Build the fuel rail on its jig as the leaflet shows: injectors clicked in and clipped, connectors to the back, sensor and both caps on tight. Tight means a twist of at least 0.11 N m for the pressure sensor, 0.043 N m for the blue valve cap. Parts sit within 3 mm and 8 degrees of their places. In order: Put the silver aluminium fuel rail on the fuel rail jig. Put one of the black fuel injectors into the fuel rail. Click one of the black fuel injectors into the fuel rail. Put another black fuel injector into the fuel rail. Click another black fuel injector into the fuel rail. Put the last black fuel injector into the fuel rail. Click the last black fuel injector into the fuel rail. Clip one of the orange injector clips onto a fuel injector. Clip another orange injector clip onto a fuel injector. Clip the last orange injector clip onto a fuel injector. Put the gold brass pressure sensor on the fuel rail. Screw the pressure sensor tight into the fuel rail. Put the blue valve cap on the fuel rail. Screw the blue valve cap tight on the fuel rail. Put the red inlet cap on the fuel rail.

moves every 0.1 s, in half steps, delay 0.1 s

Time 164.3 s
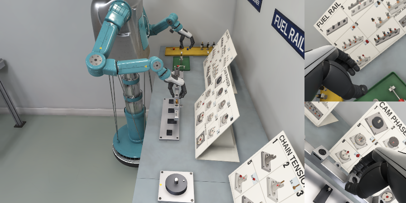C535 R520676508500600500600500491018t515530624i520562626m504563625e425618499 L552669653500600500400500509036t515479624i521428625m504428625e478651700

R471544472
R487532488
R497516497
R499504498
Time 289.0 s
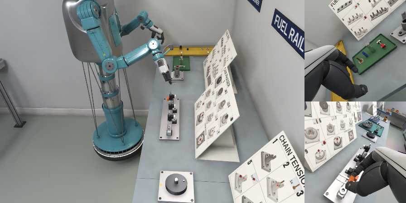C535 R512671539535594498496500400004t515533624i516560626m507544563e427651563 L501668676500600500400500506021t515478624i515428625m506457574e423654712

B496505479
B497503486
hold
hold
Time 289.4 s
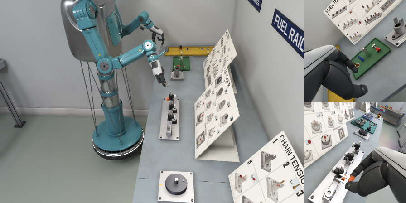C535 R506671535534594497491500400004t515533624i516560626m507544563e422651564 L502668673501600500401501510021t515478624i515428625m506457574e425654712

hold
hold
hold
R490498459
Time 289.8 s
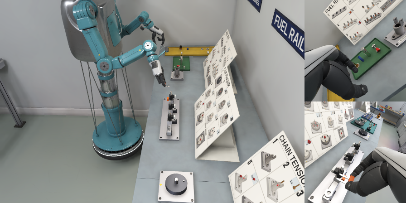C535 R506671535534594497491500400004t515533624i516560626m507544563e422651564 L502668673501600500401501510021t515478624i515428625m506457574e425654712

R482500419500502500500
R476506398
R477514400
R479530410500502500500e475492458
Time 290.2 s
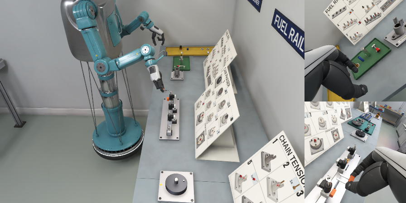C535 R502673517534594496490500400004t515533624i516560626m507544563e419650556 L502668673501600500401501510021t515478624i515428625m506457574e425654712

R481546424e476492468
R486560443499502498500t502513496i503485494m500501499e481496481
R491564463
R495552480
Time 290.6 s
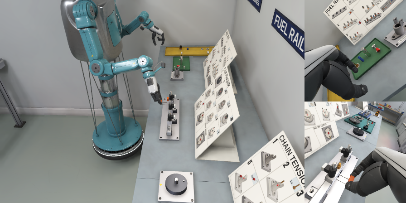C535 R499684504535594496489500401005t516532624i516559626m507545563e415649551 L502668673501600500401501510021t515478624i515428625m506457574e425654712

R498536494
R500518500
hold
R501500502
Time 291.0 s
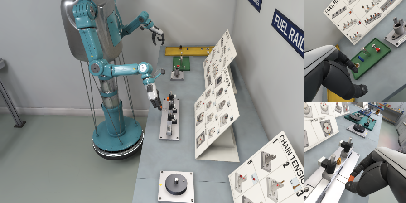C535 R499689503535594496489500401005t516532624i517559626m507545562e414649552 L502668673501600500401500510021t515478624i515428625m506457574e425654712

hold
hold
R504500501499502503500
R509500501499504503500
R513500500
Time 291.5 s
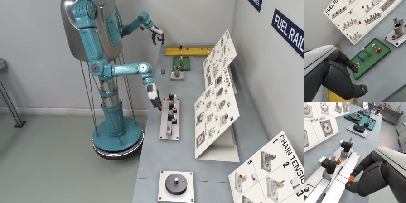C535 R499689504534594495489499401005t516532624i517559626m507545562e415649552 L502668673501600500401501510021t515478624i515428625m506457574e425654712

R510500499500502500500
R508502499
hold
R503504501
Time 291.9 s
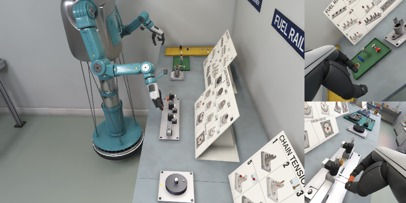C535 R501689503534594495487499401005t516532624i517559625m507545562e418649552 L502668673501600500401501510021t515478624i515428625m506457574e425654712

R502506499
R504506499
hold
R503498501
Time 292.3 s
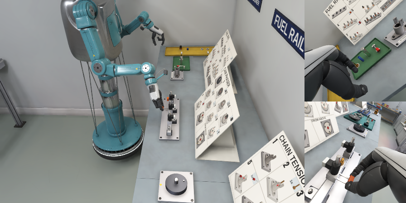C535 R502690503534594495487499401005t516532624i517559625m507545562e418648552 L502668673501600500401500510021t515478624i515428625m506457574e425654712

R503494501
hold
R502500499
R502502499
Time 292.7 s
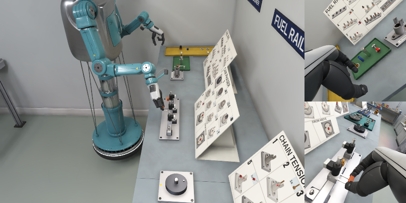C535 R502689503534594495487499401005t516532624i517559625m507545562e419648552 L502668673501600500401500510021t515478624i515428625m506457574e425654712

hold
Ri501487495
hold
hold
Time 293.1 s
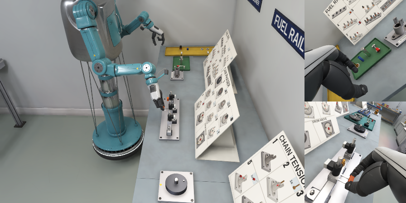C535 R502690503534594495487499401005t516532624i516559625m507545562e419648552 L502668673501600500401500510021t515478624i515428625m506457574e425654712

R506500500
R515500499
R518500498
R518500498
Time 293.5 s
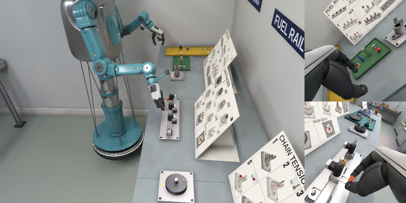C535 R504690503534594495487499401005t516532624i516559625m507545562e421648552 L502668673501600500401501510021t515478624i515428625m506457574e425654712

R515500499
R512500498
R510500499
hold
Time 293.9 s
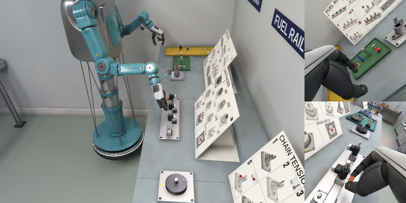C535 R507690503534594495487499401005t516532624i516559625m507545562e424647552 L502668673501600500401501510021t515478624i515428625m506457574e425654712

R504500499
hold
hold
hold
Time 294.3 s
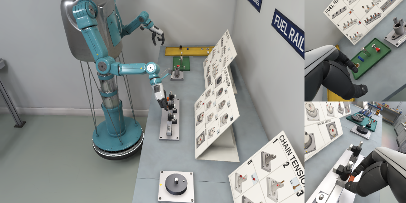C535 R508690503534594495487499401005t516532624i516559625m507545562e425647552 L502668673501600500401501510021t515478624i515428625m506457574e425654712

hold
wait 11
Rt502510498i502491497
Rt500503499i500497499
Rt500499500i500501500
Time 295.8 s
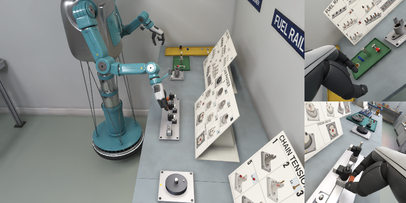C535 R508690503534594495487499401005t515532625i516559625m507545562e425647552 L502668673501600500401501510021t515478624i515428625m506457574e425654712

Rt500499500i500501500
Rt501498500i500502500
Rt501498500i500502500
Rt500494500i499507500m500500502
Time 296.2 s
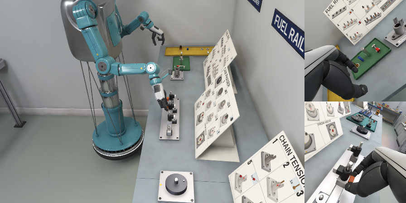C535 R508690503534594495487499401008t515530625i516562626m507545562e425647552 L502668673501600500401501510021t515478624i515428625m506457574e425654712

Rt500492500i499508500m500499505
Ri500506500m500497506
Rt500498500m499500505
Rt500501500m499500503
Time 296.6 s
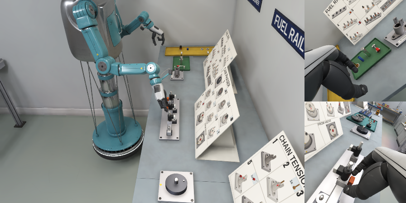C535 R508690503534594495487499401018t515523625i515569626m507543567e425647552 L502668673501600500401500510021t515478624i515428625m506457574e425654712

R492488501t500499500i500503500m500500503 L501490510504506499500t500495500i500504500
R480468503m500500502 L504472530512518498500
R472444506501496502500m500500502 L505464549516528498500t500495500
R476426509501492504500m500500502e476498481 L506472559518532498500t500497500i500504500
